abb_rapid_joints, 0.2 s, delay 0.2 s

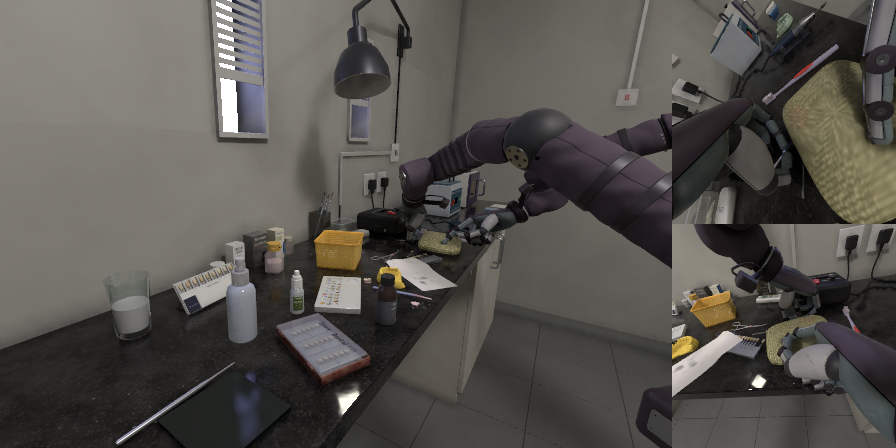R joints -31 53 -2 73 44 31 -21, 609 245 784, -34 60 -72, 87 49 -1, 0, tips 35 89 106, 30 118 141, 5 31 67, -9 30 61, -21 30 56. L joints 19 44 21 65 -18 39 -45, 773 346 757, 11 14 -98, -79 61 0, 0, tips 17 -31 121, 18 -52 123, 7 -36 70, -9 -34 61, -22 -34 55. Torso joints 305. Camera -154 770 1055, 95 -19 -23, -19 -98 2
T_ROB_R: MoveAbsJ [-30.9,52.8,-2.0,73.1,44.1,30.6,-20.7], vmax, fine, tool0;
T_ROB_R: g_MoveTo 0.0;
T_ROB_R: Set_thumb [34.8,88.8,105.7];
T_ROB_R: Set_index [29.6,117.8,140.9];
T_ROB_R: Set_middle [5.3,31.1,67.0];
T_ROB_R: Set_ring [-8.5,29.8,60.9];
T_ROB_R: Set_little [-21.4,30.5,56.3];
T_ROB_L: MoveAbsJ [19.4,44.1,20.8,65.2,-18.0,38.9,-45.1], vmax, fine, tool0;
T_ROB_L: g_MoveTo 0.0;
T_ROB_L: Set_thumb [17.1,-31.2,121.0];
T_ROB_L: Set_index [17.6,-51.6,123.0];
T_ROB_L: Set_middle [6.9,-36.1,70.3];
T_ROB_L: Set_ring [-8.8,-34.1,61.2];
T_ROB_L: Set_little [-22.5,-33.9,55.1];
Set_torso [305.2];

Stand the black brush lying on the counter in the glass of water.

T_ROB_R: MoveAbsJ [-31.3,53.1,-2.6,72.9,43.6,31.1,-19.6], vmax, fine, tool0;
T_ROB_R: Set_thumb [34.7,88.7,105.7];
T_ROB_R: Set_index [26.5,115.4,141.5];
T_ROB_R: Set_middle [5.3,30.5,67.8];
T_ROB_R: Set_ring [-8.5,29.8,60.8];
T_ROB_R: Set_little [-21.4,30.4,56.0];
T_ROB_L: MoveAbsJ [15.5,40.3,10.1,70.9,-19.2,31.1,-30.6], vmax, fine, tool0;
T_ROB_L: Set_thumb [16.9,-33.1,120.3];
T_ROB_L: Set_index [18.1,-48.6,121.5];
T_ROB_L: Set_middle [6.9,-36.1,70.2];
T_ROB_L: Set_ring [-8.8,-33.8,61.9];
T_ROB_L: Set_little [-22.5,-33.6,55.7];
